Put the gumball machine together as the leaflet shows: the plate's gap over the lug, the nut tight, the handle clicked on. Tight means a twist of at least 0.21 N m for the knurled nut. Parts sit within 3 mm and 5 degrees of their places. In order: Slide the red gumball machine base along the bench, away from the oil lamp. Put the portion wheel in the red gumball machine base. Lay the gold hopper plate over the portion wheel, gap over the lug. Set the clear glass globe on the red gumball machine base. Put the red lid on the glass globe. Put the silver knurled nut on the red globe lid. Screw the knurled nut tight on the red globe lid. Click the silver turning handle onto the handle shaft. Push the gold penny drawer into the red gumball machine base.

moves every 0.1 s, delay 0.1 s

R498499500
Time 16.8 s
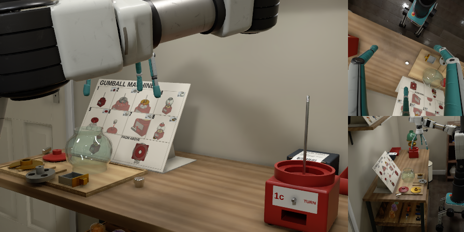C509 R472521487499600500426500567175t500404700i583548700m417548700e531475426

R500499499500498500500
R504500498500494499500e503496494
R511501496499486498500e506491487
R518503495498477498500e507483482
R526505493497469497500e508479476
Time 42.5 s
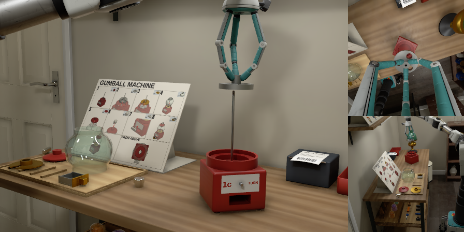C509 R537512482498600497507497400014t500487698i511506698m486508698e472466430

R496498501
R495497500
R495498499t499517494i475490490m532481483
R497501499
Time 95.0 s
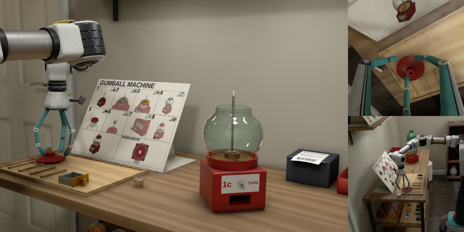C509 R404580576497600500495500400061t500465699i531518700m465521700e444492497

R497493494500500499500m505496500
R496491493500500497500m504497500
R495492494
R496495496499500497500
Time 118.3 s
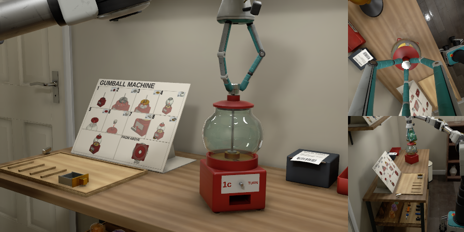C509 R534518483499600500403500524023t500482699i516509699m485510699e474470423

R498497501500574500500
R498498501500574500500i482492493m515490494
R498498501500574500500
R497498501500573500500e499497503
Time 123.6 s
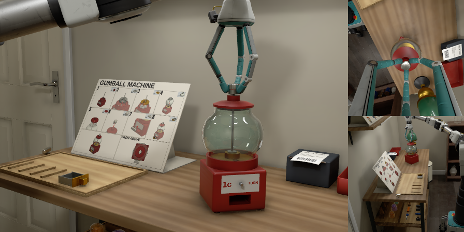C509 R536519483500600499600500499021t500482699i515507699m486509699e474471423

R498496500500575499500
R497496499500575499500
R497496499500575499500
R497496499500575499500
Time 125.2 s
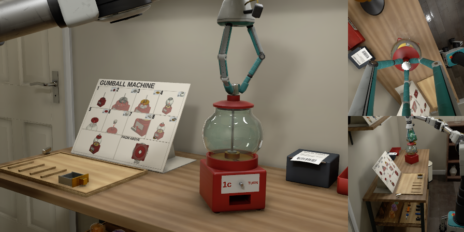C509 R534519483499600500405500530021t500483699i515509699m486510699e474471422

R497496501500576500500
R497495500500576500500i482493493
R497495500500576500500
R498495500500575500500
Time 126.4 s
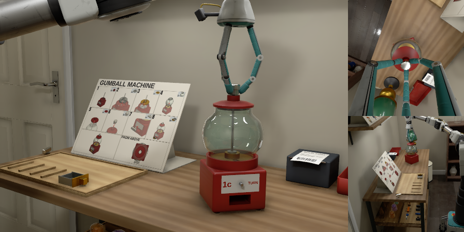C509 R536519484500600500561501579020t500483699i514509699m487509699e474470423

R498495500501499500500t500509497i487495495m510492495
R497495500501494500500t500503499i496498499m504497499
R498496500501485500500t500499500i501500500m499500500
R498496500500464499500t500499500i501501500m499501500
R498497500500444499500t500499500i502501500m499501500
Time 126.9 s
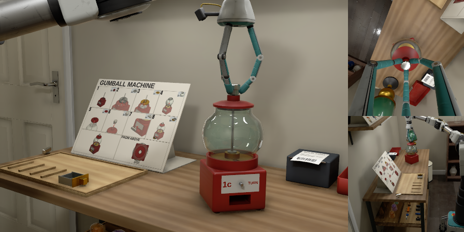C509 R536519484499600500557500582022t500481699i515509700m485509700e474470422

R498498500500429500500t500499499i501501499m499501499
R498499500500423500500t500496499i505502499m495503499
R499500500500421500500t500493500i506503500m493504500
R498500500500421500500m494503500e500501503
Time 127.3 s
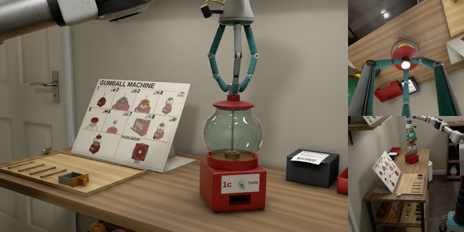C509 R535519484500600500493500600029t500478699i517511699m483511699e474471423

R498499499500421500500t500498501
R497498499500421500500
R497498499500420500500i501500500
R497498499500420500500
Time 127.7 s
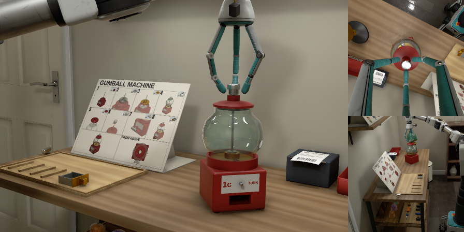C509 R534519484499600500413499549040t500473700i522513699m477514699e474471423

R498498499500420500500
R498498500500420500500
R498498500500420500500
R498499501500420500500
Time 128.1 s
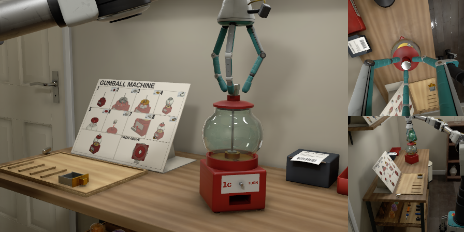C509 R534519483499600499407499463040t500474700i523513699m477514699e474471423

R498499500501421500500
R498499500501421500500e500499502
R498498499501421500500
R498498499500420500500
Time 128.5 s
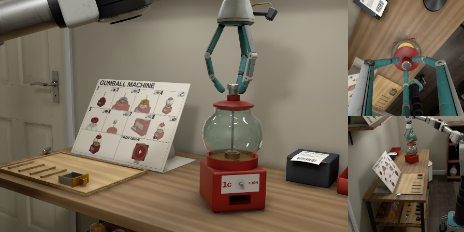C509 R535519483499600499459499409040t500474700i523513699m477514699e474472423

R498498500500420500500
R498499500500420500500
R498499500501420500500
R498498500501420500500
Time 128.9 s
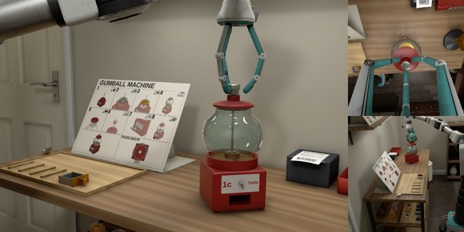C509 R536519483500600499544499410040t500474700i523513699m477514699e474471423

R498498499501420500500
R498498499500421500500t500503500i498499500m502499500
R498498499500421500500t500509500i493496500m506496500
R498498500500425500500t500510500i490494500m509494500
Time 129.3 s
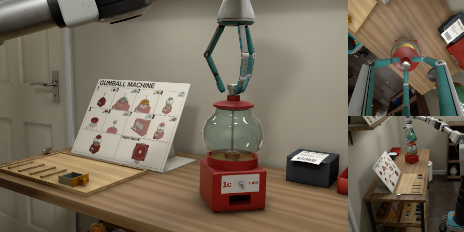C509 R536519483500600500597500478040t500474700i523513699m477513699e474472423

R498498500500445500500t500503499i496497499m504498499
R498499500500468500500t500506497i492496497m507496497
Rt500511495i488492494m513494495
Rt500513495i486491494m514493495
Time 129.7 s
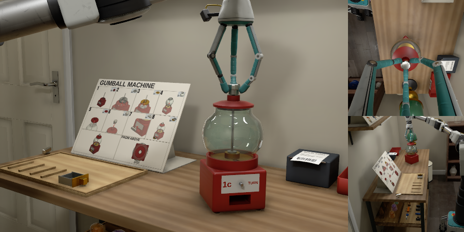C509 R536519484500600500590500544026t500480699i516510699m483509698e474472423

Rt500513496m514492495
Rm513492496
R498496500500512500500t500512497
R498496500500533500500
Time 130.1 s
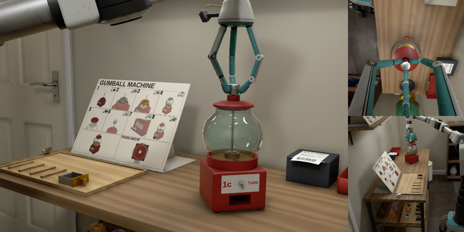C509 R536519484500600500588500547022t500482698i515509698m485509698e474472423

R497496500500553499500e500497503
R497496500500564499500
R497496500500568499500
R498497500500570500500
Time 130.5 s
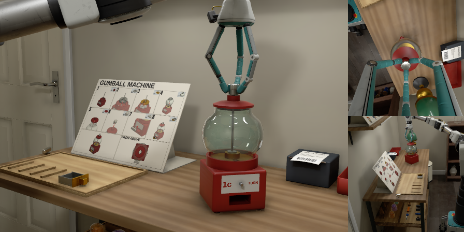C509 R536519483500600500600500503022t500482698i515508698m485509698e474472422

R498497500500570500500
R498497501500571500500m512490495
R497496501500570499500
R497496501500571499500
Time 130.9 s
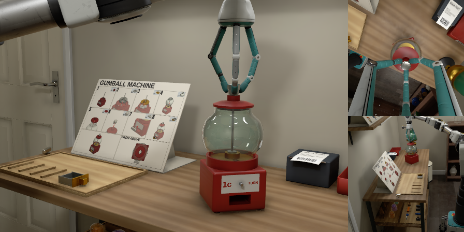C509 R536519483500600500567500425022t500482698i515509698m485509699e474472423

R497496501500570499500
R497497501500570500500
R497496500500570500500i487490495m514490494e499498504
R497496500500570500500
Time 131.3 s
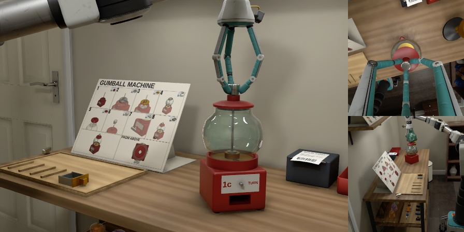C509 R536519482500600499505499400022t500483698i514509698m485509699e474472422

R497496500500571499500
R497496500500571499500
R498496500500571499500
R498496501500570500500t500510497m512489494
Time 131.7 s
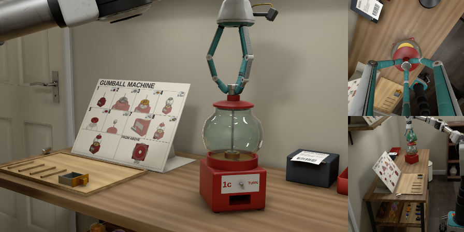C509 R535519482500600499433500426021t500483698i515508698m486510698e474471422

R498496501500570500500
R498496500500570500500
R498495500500570500500
R498495500500570500500i485492494m511488494
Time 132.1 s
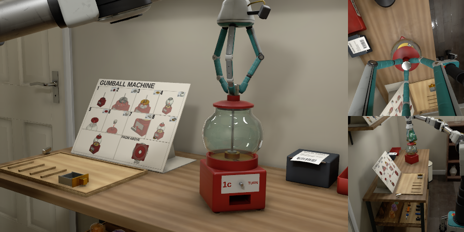C509 R534520483500600500400500504021t500483698i516508698m486510698e474471422

R498495500500571500500e499498505
R497495500500571500500e499498504
R497495500500571500500e499498504
R498495500500570499500e500499505
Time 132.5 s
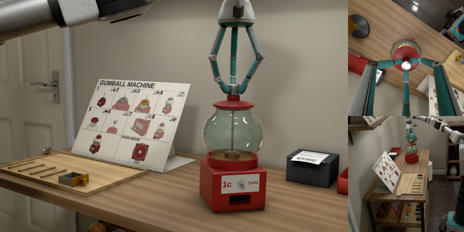C509 R534520484499600500425500566021t500483698i515508698m486509698e474471422

R498495500500570499500e500499505
R498495501500570499500e499498505
R498495500500571500500e499498506
R498495500501571500500e501500506
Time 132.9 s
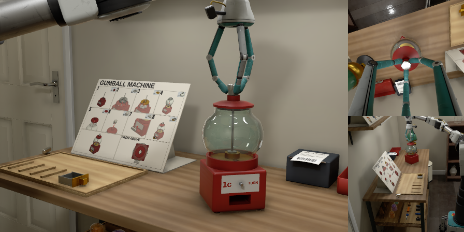C509 R535520484500600500503500600021t500482698i515508698m486508698e473470422

R498495500501559500500
R498495500500538500500
Ri486494495
hold
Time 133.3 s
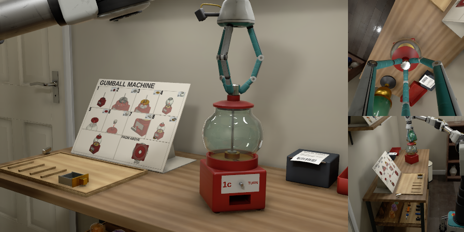C509 R536520484500600500557500582021t500482699i515508698m485508698e474470422

hold
hold
R498495500500494499500t500509497i490495496m509492496
R498496499501485499500t500503499i496498499m503497499
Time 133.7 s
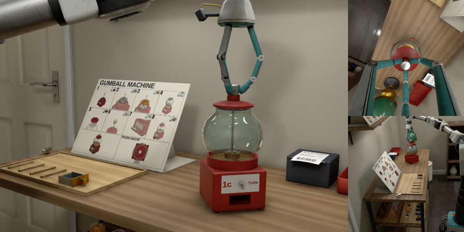C509 R536520484499600500561501579021t500482699i515508698m485508698e474470423

R498496499501464499500t500499500i501500500m499500500
R498496499500444500500t500499500i501501500m499501500
R498496499500429500500t500499500i502501500m499502500
R497498500499423500500t500499500m499502500
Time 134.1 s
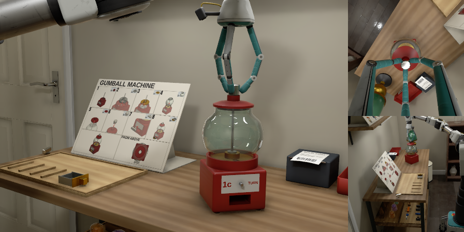C509 R536519484500600501535499594026t500479699i517510699m483508699e474470422

R498499500500421500500t500496500i505502500m496503500
R498500500500421500500t500494500m495503500
R498499500500420500500t500496500i504503500m496503500
R497499500500420500500
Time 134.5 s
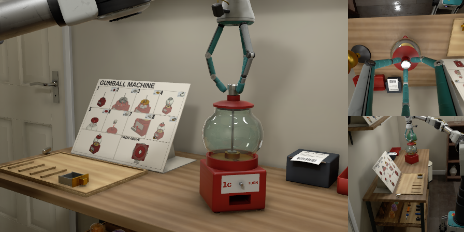C509 R535519484499600500442499582037t500474699i522512699m479511699e474471423

R497498500500420500500i501501500
R498498500500421500500m499501501e499499503
R498498500500421500500
R498498500500420500500
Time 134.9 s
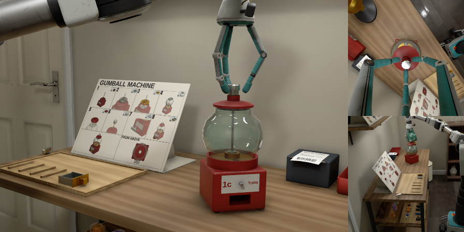C509 R534519484499600500402499518039t500474699i523513699m477513699e474471423

R498498500500420500500
R498499499500420500500
R498499499500421500500
R498499499501420500500
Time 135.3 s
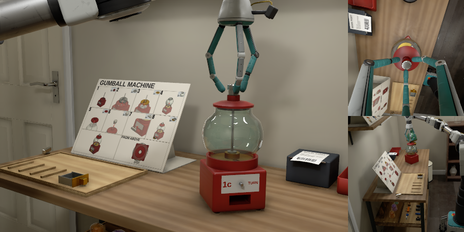C509 R535519483500600499431499427040t500474699i523513699m477513700e474471423

R498499499501420500500
R498498499501420500500
R498498499500421500500
R498498499500421500500
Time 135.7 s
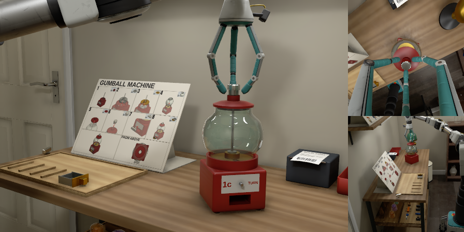C509 R536519482500600500513500401040t500474699i523513699m477513700e474472422

R498499499500421500500
R498499500500420500500e500498504
R498499500500420500500
R497498500500420500500t500502501i498499501m503499500
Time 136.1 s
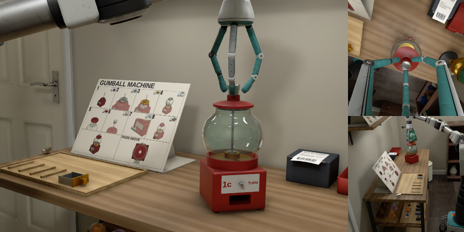C509 R536519483500600500578500438040t500474699i523513699m477513700e474472423

R497498500500420500500t500507501i494496501m508496500
R498498500500424500500t500503500i499499500m502499500
R498498500500445500500t500506498i493496498m508495498
R498498500500469500500t500503500i497499500m502498500
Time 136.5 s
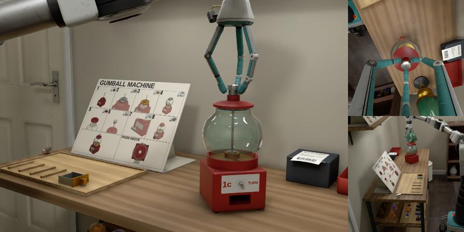C509 R536519484500600500598500521030t500479700i519511700m482511700e474471422

Rt500504500i496498500m504498500
Rt500499500i500499500m502500500
Rt500504498i493495497m509496497
Rt500510496i487492494m515492494
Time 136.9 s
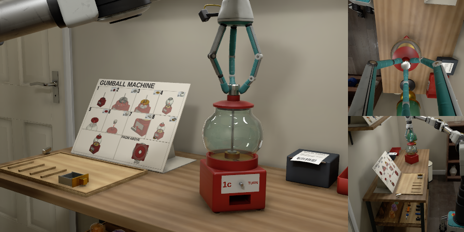C509 R536519484500600500589500546027t500480699i517510699m483510700e474471422

R498498500500512500500i486492495
R498498500500532500500t500507498i490494497m511494496
R498497500500552500500i490495497
R498497500500564500500m509494497
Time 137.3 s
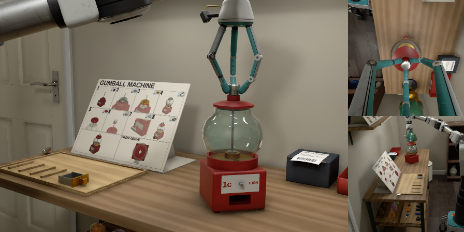C509 R536519484500600500593500536023t500481698i516508699m485509699e474472423

R497497500500569499500t500507498
R497497500500570499500
R497497500500570499500
R498497500500570500500
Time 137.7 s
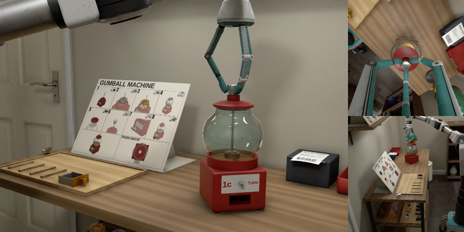C509 R536519483500600500590500456024t500481698i516508699m484509699e474472422

R498497500500570500500
R498497500500570500500e499497504
R498497500500570499500
R498497500500570499500t500508498i488494496m512492495
